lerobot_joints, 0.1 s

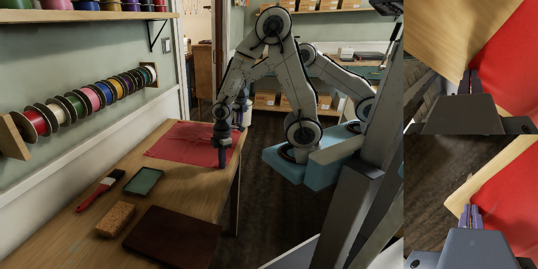R joints -36 50 75 0 55 -144, 712 129 13, 0 0 -100, 1 100 0, 2. L joints 49 16 142 0 22 42, 456 387 13, 0 0 -100, 100 0 0, 2. Torso joints 687. Camera -152 741 537, 80 -36 -48, -43 -90 -4
{"right_j1.pos": -35.9, "right_j2.pos": 49.7, "right_j3.pos": 74.8, "right_j4.pos": 0.2, "right_j5.pos": 55.4, "right_j6.pos": -143.8, "right_grip.pos": 3, "left_j1.pos": 48.7, "left_j2.pos": 16.1, "left_j3.pos": 141.7, "left_j4.pos": -0.4, "left_j5.pos": 22.3, "left_j6.pos": 41.7, "left_grip.pos": 3, "t1.pos": 686.7}

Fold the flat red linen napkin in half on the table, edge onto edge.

{"right_j1.pos": -36.2, "right_j2.pos": 46.7, "right_j3.pos": 73.7, "right_j4.pos": 0.2, "right_j5.pos": 59.5, "right_j6.pos": -139.2, "right_grip.pos": 6, "left_j1.pos": 48.0, "left_j2.pos": 9.7, "left_j3.pos": 140.8, "left_j4.pos": -0.3, "left_j5.pos": 29.6, "left_j6.pos": 46.7, "left_grip.pos": 7, "t1.pos": 686.5}
